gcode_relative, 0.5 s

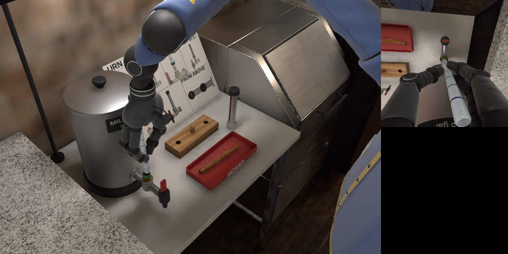R 677 192 199, 2 7 -100, 30 95 7, 3, tips 0 -12 176, 15 14 178, -15 15 178. Camera 264 761 891, 33 -67 -66, -90 -44 -1

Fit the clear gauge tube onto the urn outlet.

G91 G1 X1.3 Y0.6 Z-2.7 A0.0 B0.0 C0.0 S0.0
